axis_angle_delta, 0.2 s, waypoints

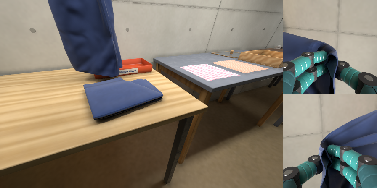R 760 -42 515, 93 9 -35, -34 -4 -94, 0, tips 0 -8 146, 12 4 146, -12 6 148. L 760 91 515, 93 -10 -35, 34 -4 94, 0, tips 0 5 146, 12 -12 145, -12 -9 148. Base. Head -20 32. Camera 193 -31 264, 80 -29 -53, -34 -94 0

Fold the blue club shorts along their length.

right position: 0.0 0.0 0.1; rotation: 0.32 -0.94 -0.09 0.1; thumb: 0.0 3.2 -2.1; index: 0.0 -2.4 -1.4; middle: 0.0 -2.7 -1.6
left position: 0.0 0.0 0.0; rotation: -0.08 -1.00 0.01 0.1; thumb: 0.0 -1.5 -0.8; index: 0.0 0.9 -0.3; middle: 0.0 1.5 -0.6
